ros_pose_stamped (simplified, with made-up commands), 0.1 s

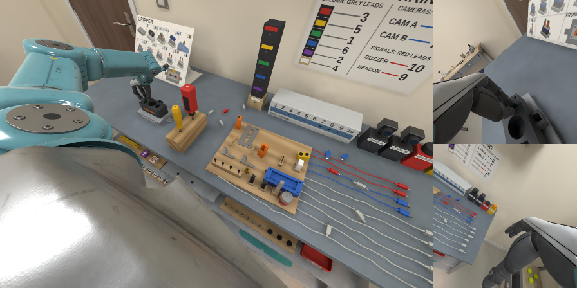R 369 -449 405, 0 0 -100, 100 0 0, 96, tips 15 -12 123, 21 106 124, 4 106 125. L 323 747 84, 2 3 -100, 35 -94 -2, 3, tips 15 -34 125, 21 -51 126, 4 -55 125. Base. Head 45 52. Camera 98 53 570, 43 43 -79, 71 -71 0
right_pose: {position: {x: 0.3691, y: -0.4486, z: 0.4049}, orientation: {x: -0.707, y: -0.707, z: 0.000, w: 0.000}}
right_gripper: {position: 0.0960}
right_thumb: {thumb_x: 0.0150, thumb_y: -0.0120, thumb_z: 0.1231}
right_index: {index_x: 0.0212, index_y: 0.1056, index_z: 0.1242}
right_middle: {middle_x: 0.0040, middle_y: 0.1063, middle_z: 0.1253}
left_pose: {position: {x: 0.3233, y: 0.7475, z: 0.0835}, orientation: {x: -0.984, y: -0.175, z: -0.015, w: 0.014}}
left_gripper: {position: 0.0035}
left_thumb: {thumb_x: 0.0153, thumb_y: -0.0345, thumb_z: 0.1250}
left_index: {index_x: 0.0215, index_y: -0.0512, index_z: 0.1258}
left_middle: {middle_x: 0.0045, middle_y: -0.0547, middle_z: 0.1253}
base: {forward: 0.0000, left: 0.0000, turn_left: 0.000}
head: {pan: 0.785, tilt: 0.912}

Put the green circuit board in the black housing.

right_pose: {position: {x: 0.3692, y: -0.4485, z: 0.4049}, orientation: {x: -0.707, y: -0.707, z: 0.000, w: 0.000}}
left_pose: {position: {x: 0.3233, y: 0.7473, z: 0.0832}, orientation: {x: -0.984, y: -0.174, z: -0.016, w: 0.013}}
left_gripper: {position: 0.0055}
left_thumb: {thumb_x: 0.0157, thumb_y: -0.0344, thumb_z: 0.1248}
left_index: {index_x: 0.0215, index_y: -0.0542, index_z: 0.1268}
left_middle: {middle_x: 0.0045, middle_y: -0.0572, middle_z: 0.1252}
